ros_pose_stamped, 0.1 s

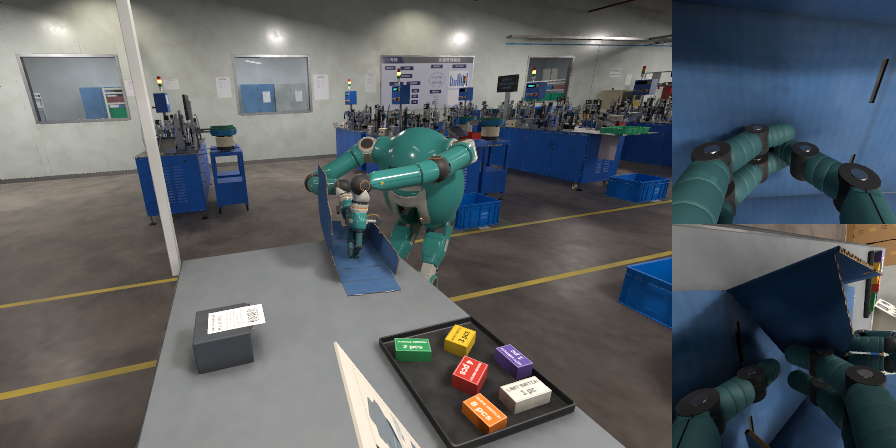R 584 9 834, 57 60 -57, 39 41 82, 4, tips 0 -11 146, 12 9 146, -12 10 147. L 713 101 817, 18 -1 -98, 67 73 12, 0, tips 0 1 142, 12 0 143, -12 -1 145. Base. Camera 1604 712 1304, -75 -58 -33, -60 80 -3
right_pose: {position: {x: 0.5838, y: 0.0088, z: 0.8340}, orientation: {x: 0.331, y: 0.822, z: 0.431, w: 0.172}}
right_gripper: {position: 0.0038}
right_thumb: {thumb_x: 0.0000, thumb_y: -0.0113, thumb_z: 0.1457}
right_index: {index_x: 0.0115, index_y: 0.0090, index_z: 0.1464}
right_middle: {middle_x: -0.0115, middle_y: 0.0101, middle_z: 0.1470}
left_pose: {position: {x: 0.7129, y: 0.1015, z: 0.8171}, orientation: {x: 0.365, y: 0.926, z: 0.031, w: 0.087}}
left_gripper: {position: 0.0000}
left_thumb: {thumb_x: 0.0000, thumb_y: 0.0011, thumb_z: 0.1424}
left_index: {index_x: 0.0115, index_y: -0.0002, index_z: 0.1429}
left_middle: {middle_x: -0.0115, middle_y: -0.0011, middle_z: 0.1449}
base: {forward: 0.0000, left: 0.0000, turn_left: 0.000}

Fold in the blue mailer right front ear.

right_pose: {position: {x: 0.5870, y: 0.0233, z: 0.8327}, orientation: {x: 0.331, y: 0.822, z: 0.431, w: 0.172}}
right_gripper: {position: 0.0045}
right_thumb: {thumb_x: 0.0000, thumb_y: -0.0115, thumb_z: 0.1458}
right_index: {index_x: 0.0115, index_y: 0.0110, index_z: 0.1475}
right_middle: {middle_x: -0.0115, middle_y: 0.0100, middle_z: 0.1472}
left_pose: {position: {x: 0.7136, y: 0.1024, z: 0.8041}, orientation: {x: 0.366, y: 0.926, z: 0.029, w: 0.085}}
left_thumb: {thumb_x: 0.0000, thumb_y: -0.0177, thumb_z: 0.1306}
left_index: {index_x: 0.0115, index_y: 0.0134, index_z: 0.1367}
left_middle: {middle_x: -0.0115, middle_y: 0.0149, middle_z: 0.1362}
